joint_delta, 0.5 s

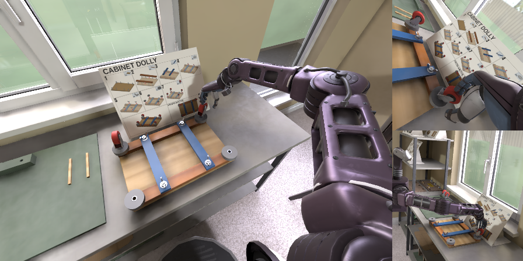R joints 95 45 -108 70 116 -43 -29, 617 -207 130, 0 0 -100, 72 69 0, 40, tips 13 12 104, 18 65 106, 3 65 105, -11 66 102, -23 68 92. Torso joints 579. Base. Head -15 49. Camera 126 -22 557, 63 -17 -75, -26 -97 0

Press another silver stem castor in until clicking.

R478495505485501508486501t500500500i499502499m500501500r500500500l500499500 B500500500 E501500
